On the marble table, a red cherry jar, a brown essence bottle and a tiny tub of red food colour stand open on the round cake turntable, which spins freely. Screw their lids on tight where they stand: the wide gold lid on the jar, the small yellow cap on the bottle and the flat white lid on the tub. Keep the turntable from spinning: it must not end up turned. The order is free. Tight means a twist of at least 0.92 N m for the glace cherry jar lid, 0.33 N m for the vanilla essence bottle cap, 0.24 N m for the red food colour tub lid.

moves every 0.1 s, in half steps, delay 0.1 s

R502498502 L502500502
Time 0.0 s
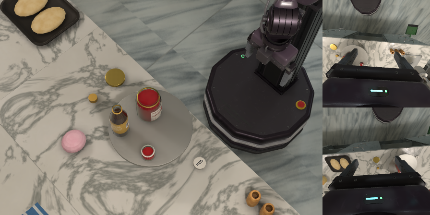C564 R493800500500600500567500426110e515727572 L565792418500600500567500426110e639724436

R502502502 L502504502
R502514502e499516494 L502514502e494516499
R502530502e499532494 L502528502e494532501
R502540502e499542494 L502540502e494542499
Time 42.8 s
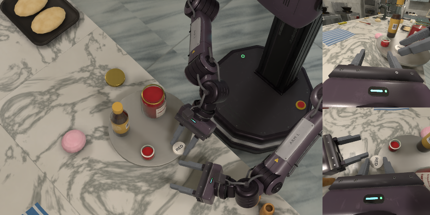C564 R508859389455574451426500568039e531834503 L505862370409524535536500593066e617825412

R405478504498502502500 L476500543500502498500
R413490504500490502500 L467502553
R444496504500472500500e478486510 L462504556498502498500
R476498504498456500500e478498514 L458508557
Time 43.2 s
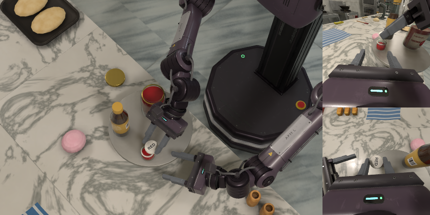C564 R487854389454574451426499568039e526825503 L500863378410525536537500593066e617822412

R496500503498446500500 L452510550500502500500
R503498504500444498500 L453516539
R505498505500450498500 L459516528
R505498505500458500500e506458491 L467510520
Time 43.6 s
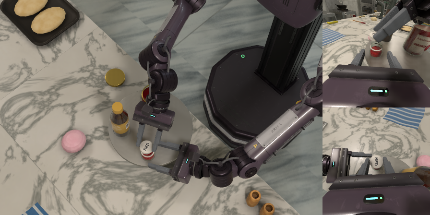C564 R484854389476574437407500536039e521823506 L489866388411526537538500592066e610823415

R503498507500468500500 L478506514
R507498507500478500500 L488502510500500500460
R506498509 L498500509500500500460
R506498509500498500500 L501496506498500500460
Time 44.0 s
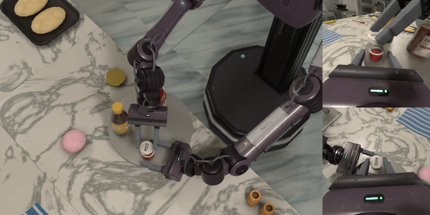C564 R484854388493574433400500510039e522815504 L483868390411525537539499592066e604827419

R504498509 L503496506
L503496507500500498460
L503496506500500498460
L503496506500500500490
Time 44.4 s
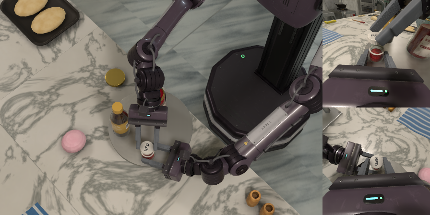C564 R484854388493574433400500510039e522814504 L483868390411526537538500592044e603827419

L503496506500500500490
L503496506500500500490
hold
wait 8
R504502509
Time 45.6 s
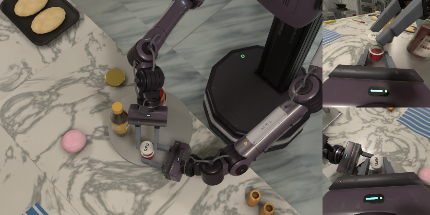C564 R484854388493574433400500510039e522814504 L483868390411526537539499592044e603827419

R504506509
R504508511
R504508511
R504508511
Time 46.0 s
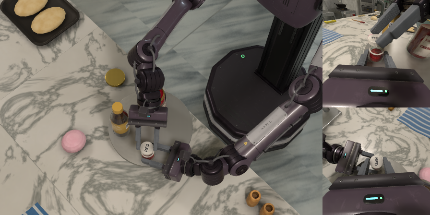C564 R484856388493574433400500510039e522815504 L483868390411526537539499592044e603827419

R504506509
R504502509
hold
hold
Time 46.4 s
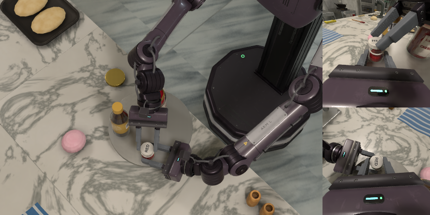C564 R484857388493574433400500510039e522817505 L483868390411526537539499592044e603827419

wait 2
R504498509
R504500511
R504506511
R504512509 L503496507
R503510507
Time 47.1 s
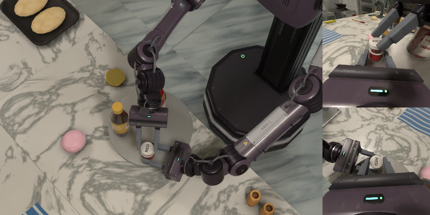C564 R484858389493574433400500510039e521818505 L483868390411526537539499592044e603827419

R503506507
R503504507
R504506509 L503496507498500500500
hold
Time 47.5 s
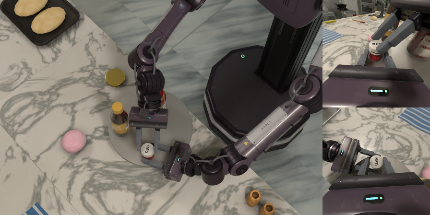C564 R485860389494574433400500510039e521819505 L483868390411526537538500592044e603827419

R501506508
hold
hold
R500506508500518500500e501532504
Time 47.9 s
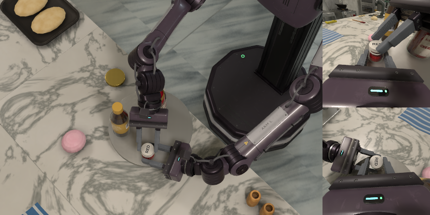C564 R485860389494574433400500509039e521819505 L483869390411526537538500592044e603827419

R499504506500536500500
R499504506500550500500
R499504506500560500500
R499502506500564500500
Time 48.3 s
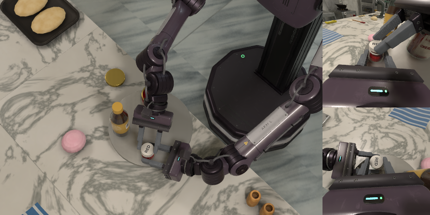C564 R484860389478574436405500532039e521829507 L483868390411526537538500592044e604827419

R499502506500564500500
R499500506500554500500
R499500506500542500515
R499500506500524500514
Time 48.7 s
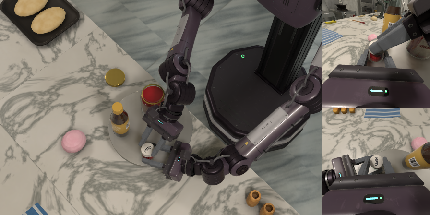C564 R484860389452574453429500571039e527829503 L483868390411526537538500592044e604827419

hold
hold
hold
hold
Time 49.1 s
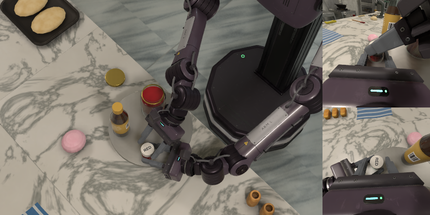C564 R484860389447574458437500578053e530826501 L483868391411526537538500592044e604827419

R503496506498496500500
R503496506498476500500
R501500506500452500500
R501500506500430500500e464512525
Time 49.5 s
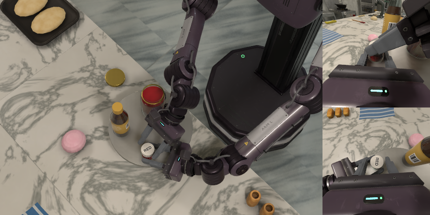C564 R484860389451574454431500573053e527828503 L483868390411526537538500592044e604827419

R503498506500416498500
R503498506500422498500
R507496505500438500460
R509496506500464500460
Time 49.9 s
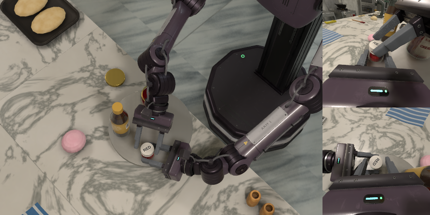C564 R484861389483574435403500525053e520827507 L483868391411526537538500592044e604827419

R508496509500488498460
hold
hold
R502496510498500500460
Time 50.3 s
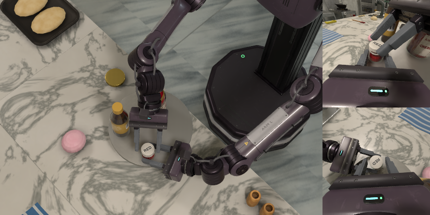C564 R485861389494574433400500510046e521819505 L483868390411526537538500592044e604827419

R501496508498500500490
R503498507500500500490
R503498507500504500490
R501498508500518502500
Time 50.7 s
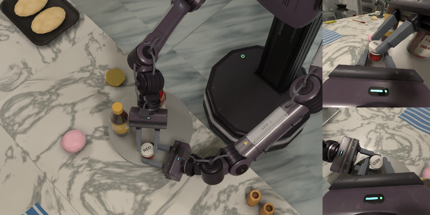C564 R484860389494574433400500509039e521819505 L483868390411526537538500592044e604827419

R500498508500534500500
R499498506498548500500e507548505
R499498506498560500500
R501498506500564500500
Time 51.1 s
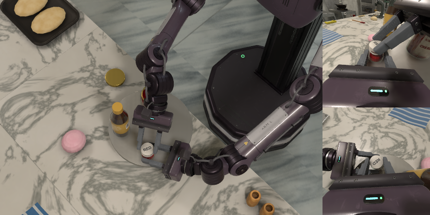C564 R484860389478574437406500533039e521828507 L483868390411526537538500592044e604827419

R501498506500562500500
R501498506498552500500
R499498506498540500514
R500498508500522500500
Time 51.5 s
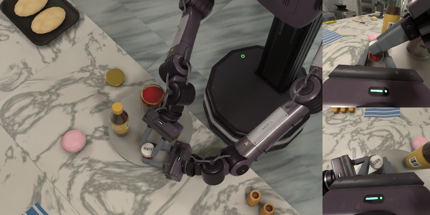C564 R484861389452574453430500571039e527829503 L484868390411525537539500592044e604827419

hold
R501498506498500500500
R501498506498496500500
R503498504500476500500 L503496506
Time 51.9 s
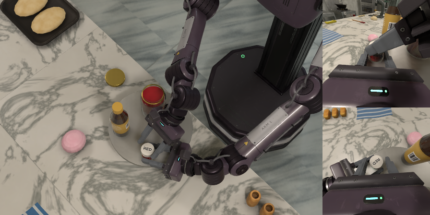C564 R484861389447574458437500578053e530827501 L483868390411526537538500592044e604827419

R505498503500452500500
R503498504500428500500
R503498506500414500500
R503498507500424498500
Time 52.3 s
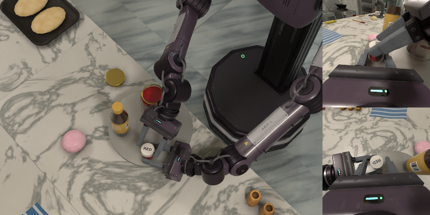C564 R484861389464574443415499553053e523830506 L483868390411526537538500592044e604827419

R505498507500440498460e501434486
R509496506500464500460e509448484
R509498506500486500460e510476490
Re505488493
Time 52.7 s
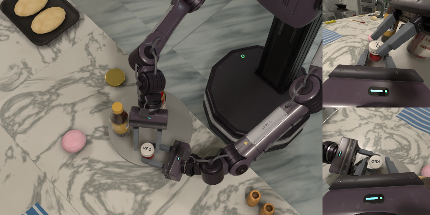C564 R484861389492574433401500511053e521821506 L483868390411526537538500592044e604827419

R502498510498500500460
R502496510498502500490
R501498508500502500490
R501496506500514500490
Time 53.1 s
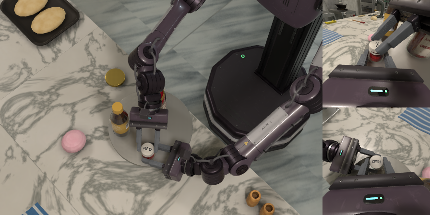C564 R485861389493574433400500510039e521821506 L483868390411526537539500592044e604827419

R501496506500532500500
R501498506498548500500
R499498506498560500500
R499498506500564498500
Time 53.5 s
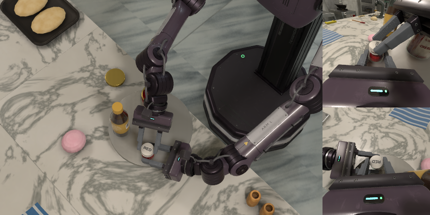C564 R484861389478574436405499532039e521828507 L483868390411526537538500592044e604827419

R501498506500562500500
R501498506498554500500
R501498508498542500515
R500496508498524500514
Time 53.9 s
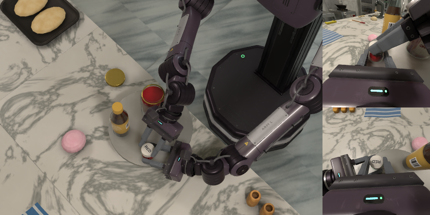C564 R484861389452574453429500571039e527828503 L484868390411526537539500592044e604827419

hold
hold
R501500506500496500500
R503500504500478500500
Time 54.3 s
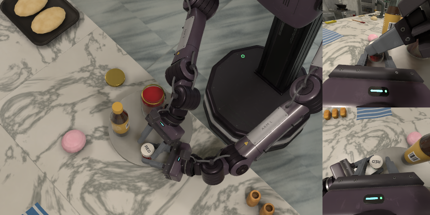C564 R484860389447574458438500578054e529826501 L483868390411526537538500592044e604827419

R505498503500454500500
R501498506500430500500
R501498506500414500500
R503500506500420498500
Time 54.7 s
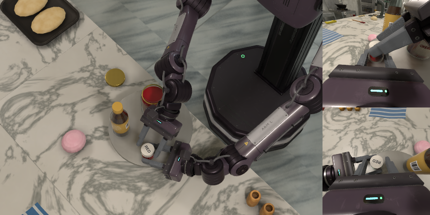C564 R484861389463574444416499554053e523830506 L483868390411526537538500592044e604827419

R507496505500438498460e503438485
R511496506500462498460
R510498508500486500460
hold
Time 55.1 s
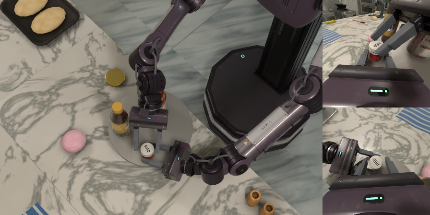C564 R484861389491574433401500513053e521821505 L483868390411526537538500592044e604827419

R502498510500500500460
hold
hold
hold
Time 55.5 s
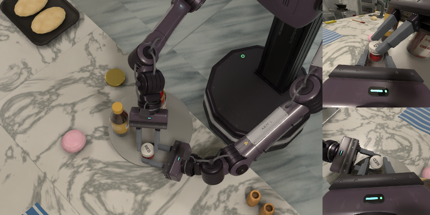C564 R485861389493574433400500510040e521820505 L483868390411526537538500592044e604827419

hold
R501498508500516500500
R500500508500536500500
R499500506498550500500
R499498506498560500500e519536494
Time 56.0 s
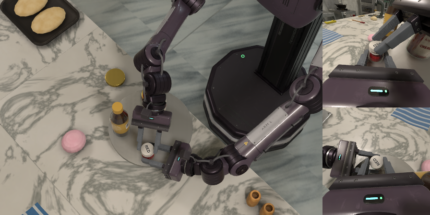C564 R484861389485574435403500523040e520825507 L483868390411526537539500592044e604827419

R501498506500564500500
R501500506500562500500
R501498506500552500500
R499498506500540500514
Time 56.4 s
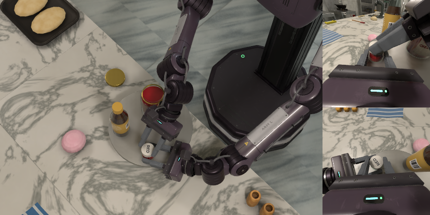C564 R484861389454574451427500568040e525830504 L484868390411526537539500592044e604827419

R500498508498522500500
R500498508498508500500
hold
R503498506500494500500
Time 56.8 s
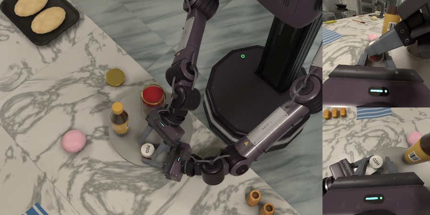C564 R484861389447574458438500578054e530827501 L483868390411526537538500592044e604827419

R505498503500474500500
R503498504500452500500
R501498506500430500500
R501498506500416498500
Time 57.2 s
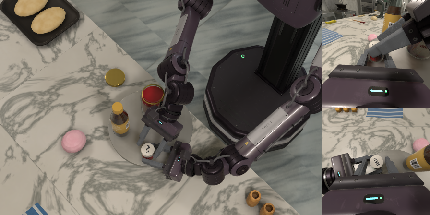C564 R484861389459574446420499559054e525830504 L483868390411526537538500592044e604827419

R503496506500422498500
R507496505500438500460
R509496506500464500460
R508496509500488498460
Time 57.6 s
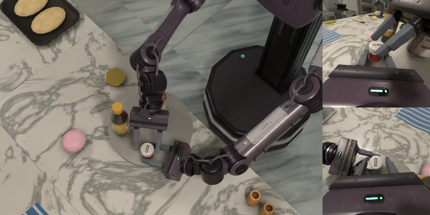C564 R484861389492574433401499512054e521822506 L483868390411526537538500592044e604827419

hold
R502498510498502500460
Re500508502
R502498510500504500500
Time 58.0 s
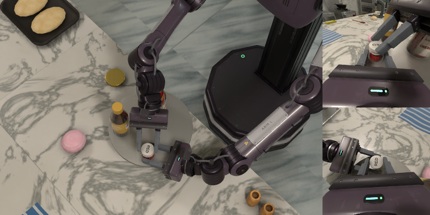C564 R485861389493574433400500510040e521820505 L483868390411526537539500592044e604827419

R501498506500516500500
R501498506500532500500
R501498506500548500500
R499498506498560500500
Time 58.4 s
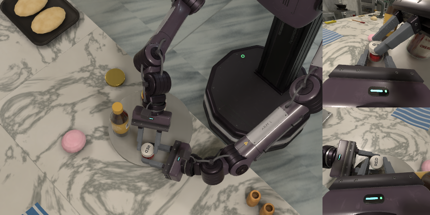C564 R484861389482574435404500527040e520825507 L483868390411526537539500592044e604827419

R499498506498564500500e530520484
R499498506500562500500
R501500506500552500500
R501498506498540500514
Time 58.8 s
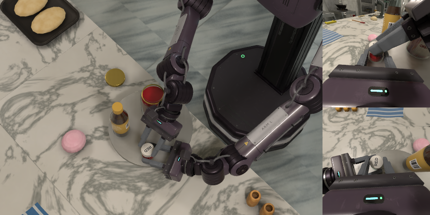C564 R484861389454574451427500568040e525830504 L483868390411526537539500592044e604827419

R500498508498522500500
hold
R501498506500500500500
hold
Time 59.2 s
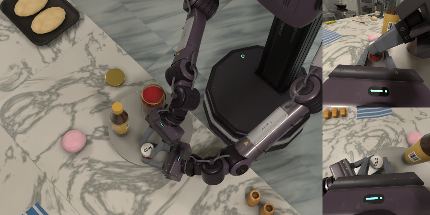C564 R484861389448574458437500578048e530827501 L483868390411526537538500592044e604827419

hold
R503498506498496500500
R503498506500476500500
R501498506500452500500
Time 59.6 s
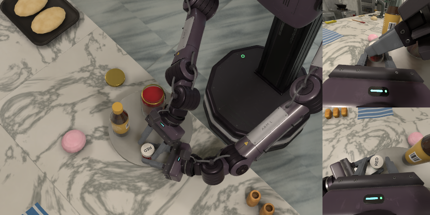C564 R484861389449574456434500575054e529827501 L483868390411526537538500592044e604827419

R499498506500430500500
R501498506500416500500
R505496505500422498500
R507496507500438498460e499434486
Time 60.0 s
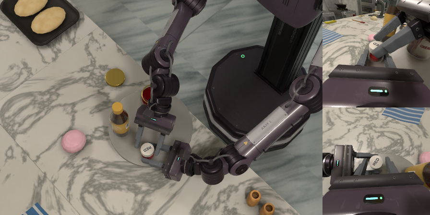C564 R484861389473574438408499538054e521829507 L483868391411526537538500592044e604827419

R509496506498464498460e506452487
R507498507500488500460e506478491
R503496507500498500500e507492495
R503498507500500500460e503494495
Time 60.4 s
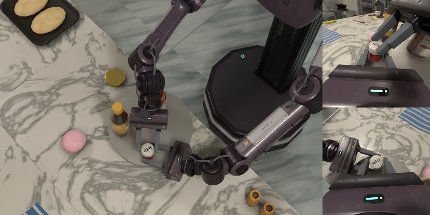C564 R485861389493574433400500509040e521821506 L483868390411526537538500592044e604827419

R502498510500500500490e503488495
R501498508500504500490e501492496
R501498508500514500490
R501498508500528500500
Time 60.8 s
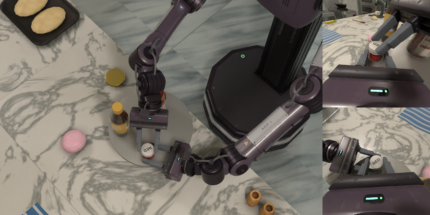C564 R485861389493574433401500510039e521821506 L483868390411526537538500592044e604827419

R499498506498540500500
R501498506498548498500
R501498506500552498500
R501498504500552500500
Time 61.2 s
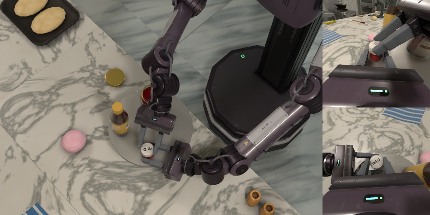C564 R484861389474574438408500538039e521830507 L483868391411526537539500592044e604827419

R499498506498548500500
R499498506498544500500
R499500506498538500500
R499498506498530500500
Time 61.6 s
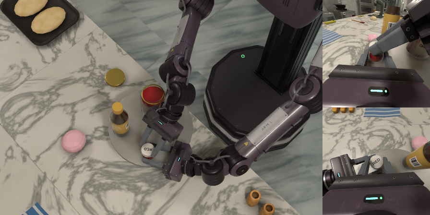C564 R484861389452574453429500571039e526829503 L484868390411526538539500592044e604827419

R499498506498518500500
hold
hold
R499500506500504500516 L499498506500496500522
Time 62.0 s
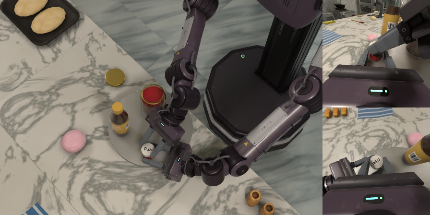C564 R484861389448574457436500577039e529827501 L484868390411526539540500592044e603828419

hold
hold
hold
hold
